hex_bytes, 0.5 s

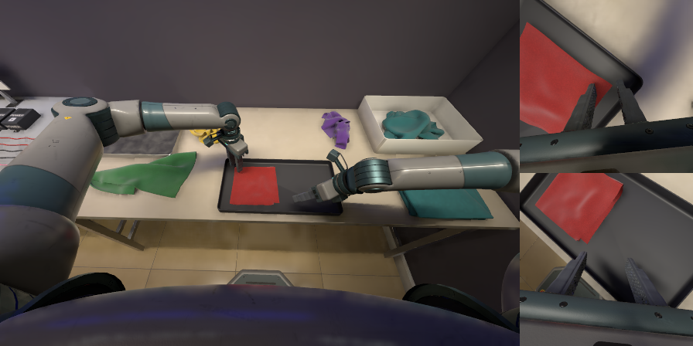R 160 595 313, -41 87 26, 83 24 51, 70. L -102 641 476, 0 100 0, -69 0 73, 37. Base. Camera 676, 0 83 57, 100 0 0

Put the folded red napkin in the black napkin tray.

80080080080080080073780D7FF8D9800800800B5A800800800
